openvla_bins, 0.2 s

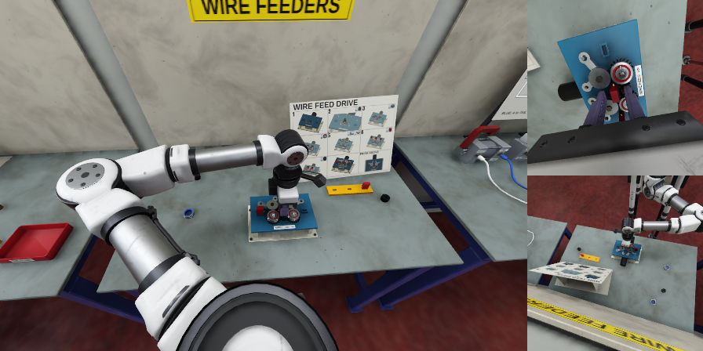R 58 94 598, 0 69 73, 7 73 -68, 32. Base. Head -4 47. Camera 598, 0 -69 -73

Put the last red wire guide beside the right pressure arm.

130 119 120 128 128 128 74 128 128 128 128 128
